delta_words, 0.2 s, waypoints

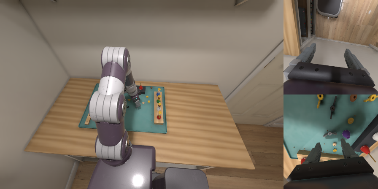R -35 706 485, 19 98 8, -36 0 93, 64. L -468 515 -132, 0 100 0, -7 0 -100, 94. Base. Head -86 52. Camera 1590, 0 79 61, 100 0 0

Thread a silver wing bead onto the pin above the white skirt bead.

R down 16 near 1 tipaway 0 L right 0 B500500500 E501500
